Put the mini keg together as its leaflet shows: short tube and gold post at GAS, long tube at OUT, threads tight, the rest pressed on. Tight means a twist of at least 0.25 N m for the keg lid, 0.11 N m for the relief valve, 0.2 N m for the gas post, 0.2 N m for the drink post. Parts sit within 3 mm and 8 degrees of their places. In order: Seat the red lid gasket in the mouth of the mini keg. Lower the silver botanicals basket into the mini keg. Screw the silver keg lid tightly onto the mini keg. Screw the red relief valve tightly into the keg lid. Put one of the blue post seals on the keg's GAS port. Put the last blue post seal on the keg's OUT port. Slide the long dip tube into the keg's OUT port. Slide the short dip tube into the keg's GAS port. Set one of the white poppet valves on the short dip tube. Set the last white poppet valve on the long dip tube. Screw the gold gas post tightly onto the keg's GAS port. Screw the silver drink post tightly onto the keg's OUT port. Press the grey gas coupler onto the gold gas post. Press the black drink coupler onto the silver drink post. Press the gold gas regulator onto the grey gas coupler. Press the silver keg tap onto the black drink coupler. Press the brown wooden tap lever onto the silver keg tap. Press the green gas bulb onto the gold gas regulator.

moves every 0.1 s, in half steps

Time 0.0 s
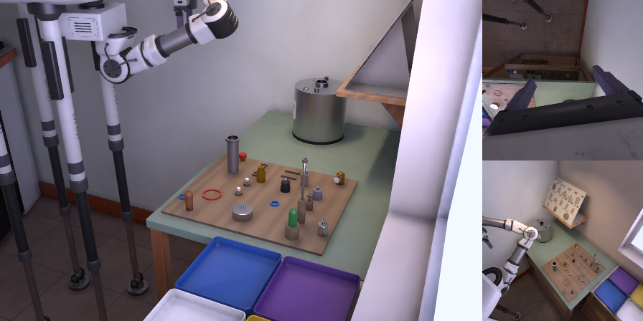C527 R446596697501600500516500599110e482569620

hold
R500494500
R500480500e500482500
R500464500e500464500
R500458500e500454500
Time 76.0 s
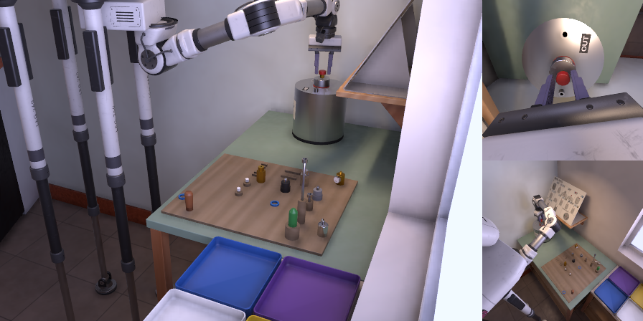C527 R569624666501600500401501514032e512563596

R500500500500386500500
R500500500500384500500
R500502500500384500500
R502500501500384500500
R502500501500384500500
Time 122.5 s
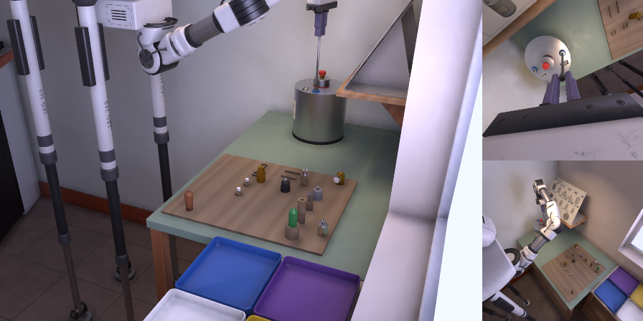C527 R562587650500600499435500424013e503553586

hold
hold
hold
R500534500
R500570500
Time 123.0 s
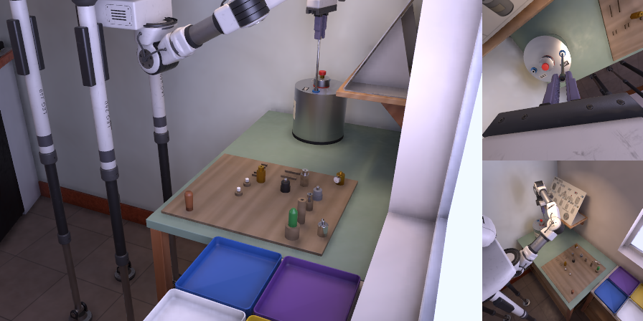C527 R562592650500600499434500424013e503554586

R501592498
R503590499
R502588501
R500588500
R500588500
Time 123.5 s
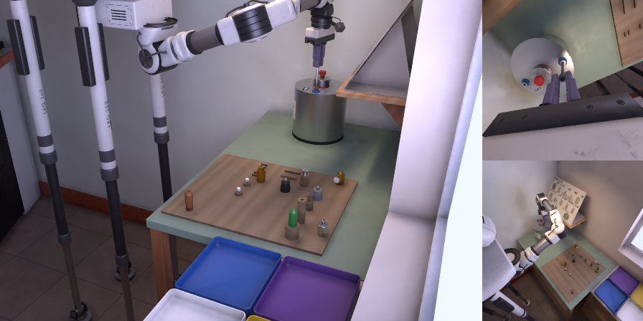C527 R562615650500600500435500424013e505564581

R500586500
R500570500
R501552498
R500534500
R500522500
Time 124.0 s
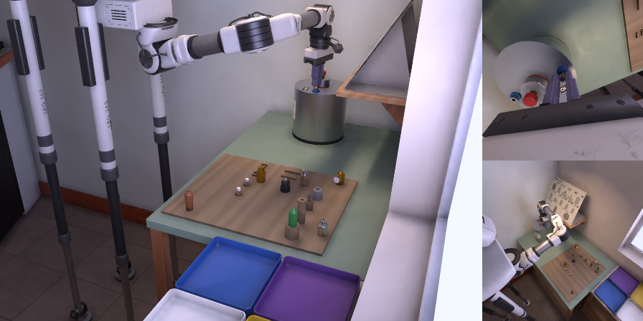C527 R562630650500600500435500424013e507571578

R500512500
R500508500
hold
hold
hold
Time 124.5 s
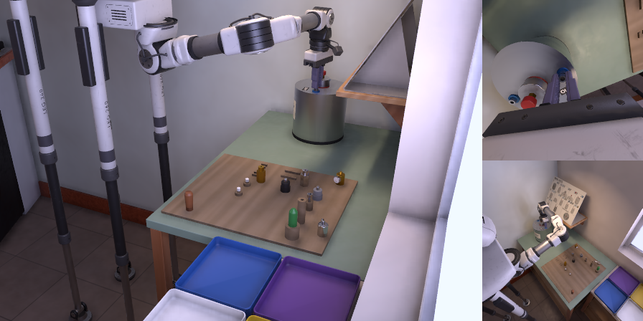C527 R562632650500600500435500424013e507572578

R500500500500500500514
R500500500500500500511
hold
hold
hold
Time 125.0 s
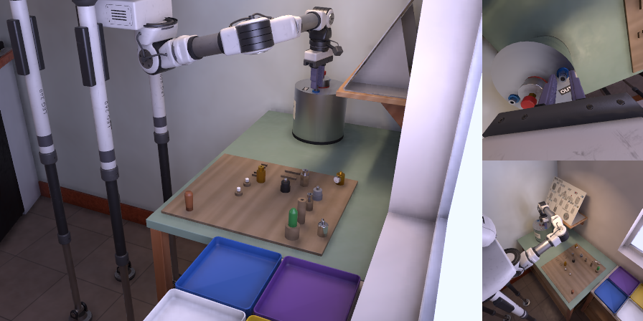C527 R562632650500600500435500424024e507572578

hold
hold
hold
hold
R500490500
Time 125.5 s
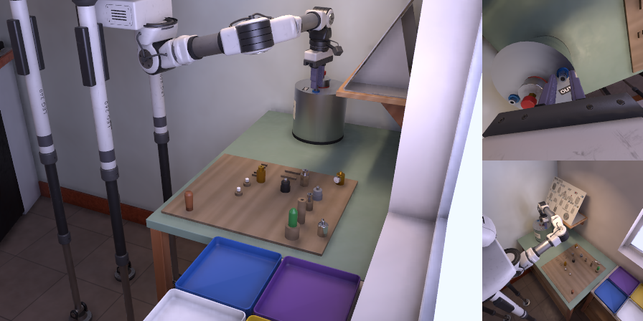C527 R562632650500600500435500424024e507572578

R498478495500500500508
R492468467
R483468434
R478480409501500498500e451496432
R472496397
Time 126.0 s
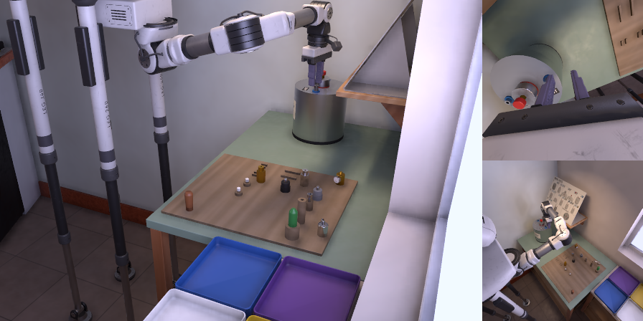C527 R558625636501600500435501424032e500569570

R471510395
R471514395
R471516395
R471518395
R470524397499500502500
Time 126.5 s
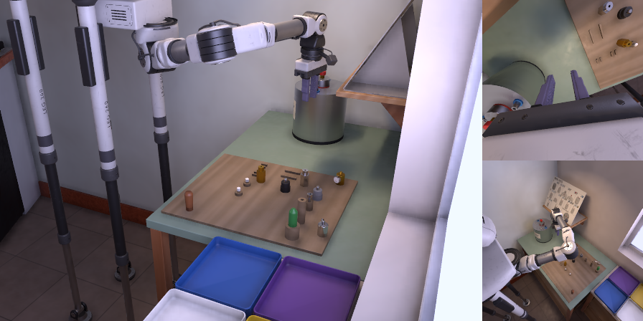C527 R550629609501600500435501424032e482571552

R469528398
R472532397
R474536398e435528460
R479542401e441532465
R486546402e448534470
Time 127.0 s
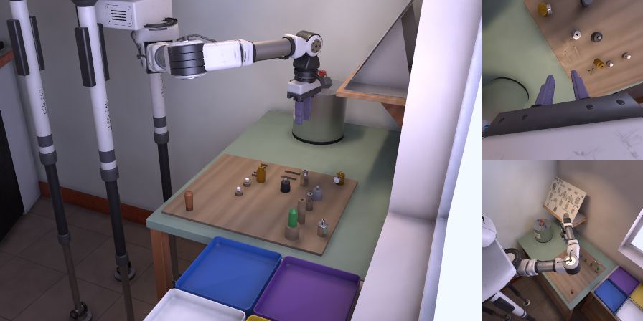C527 R543639584500600500435500424032e465578541

R493548401
R498548399
R504544400
R505542398
R505542398
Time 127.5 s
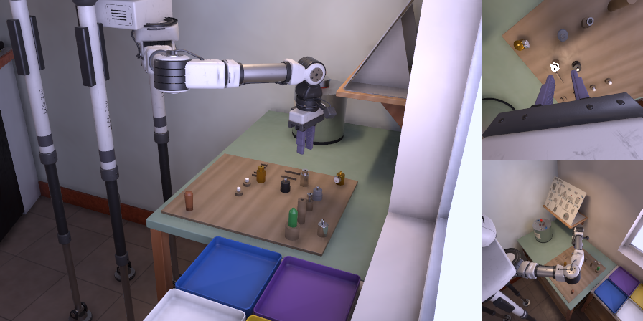C527 R543650557500600500435500424032e456585537

R507542399
R509544400
R509544404
R507540426
R505534449
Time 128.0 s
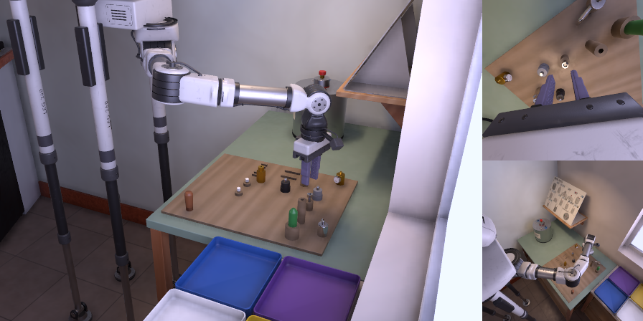C527 R545661535500600500435500424032e454592536

R503520475
hold
hold
hold
hold
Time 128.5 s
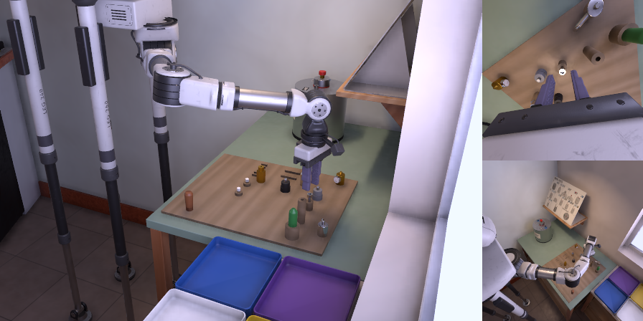C527 R545662533500600500435500424032e455594536

R500518500
R500536500
R499538502
R502526501
R500516500
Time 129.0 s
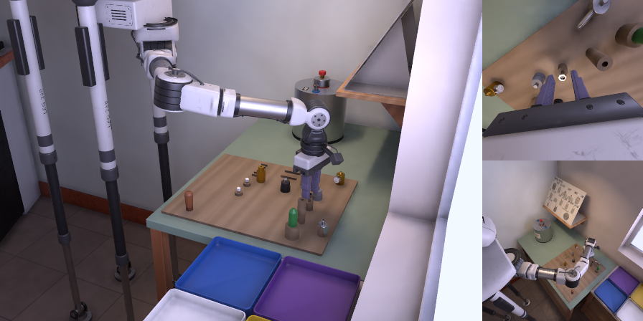C527 R545669533500600500435500424032e455597536

R500510500
hold
hold
R500500500500500500468
hold
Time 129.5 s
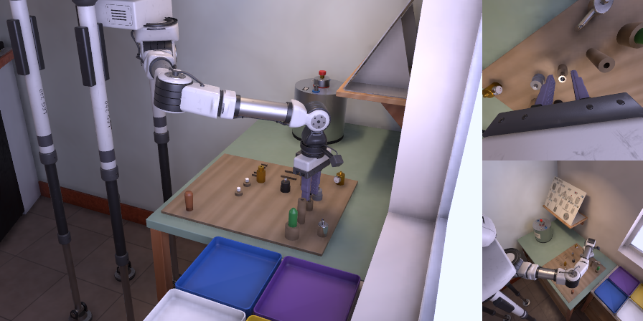C527 R545670533500600500435500424032e455597536

hold
hold
hold
hold
hold
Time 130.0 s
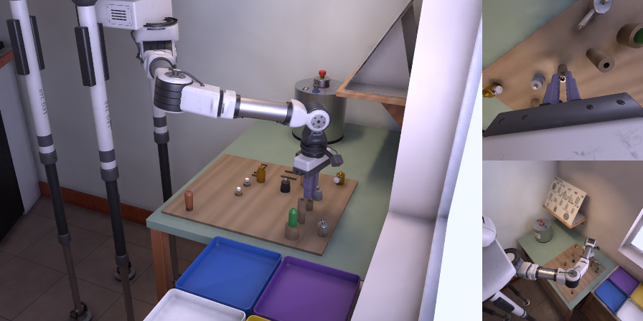C527 R545670533500600500435500424013e455597536

hold
R500484500
R500466500
R500452500
R499446506
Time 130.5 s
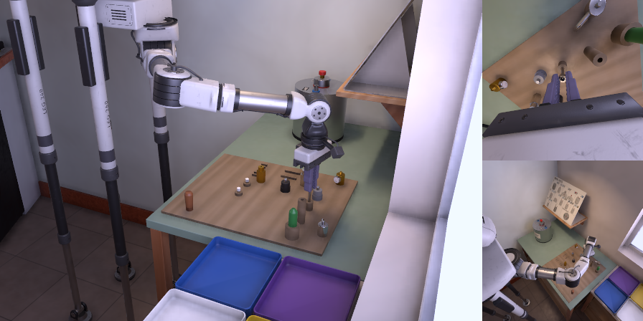C527 R545663533501600500435500424013e455594536

R495440533
R489436564
R487438587
R489444597
R491450600
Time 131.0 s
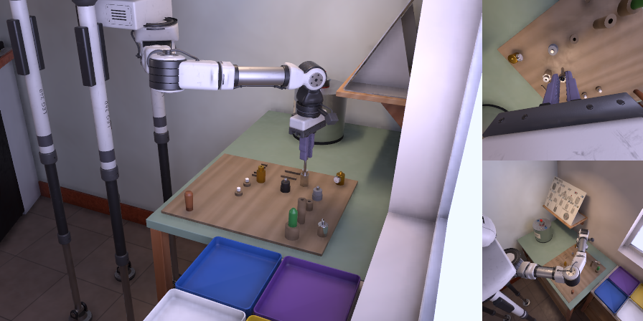C527 R542648552501600499435500424013e453585536

R495452602e516476508
R501452603
R506452603
R512454604
R516454604
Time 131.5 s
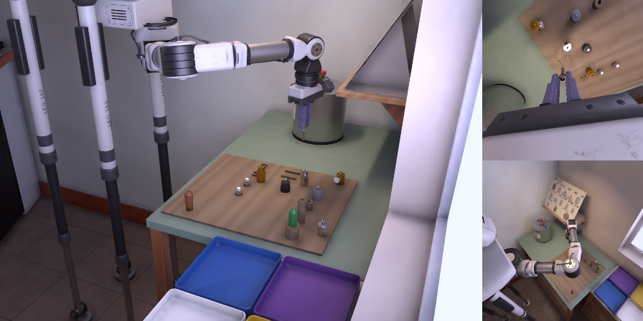C527 R544636578500600499435500424013e460578539

R522454602500502500500
R527456600
R531456600
R534458599
R536458600
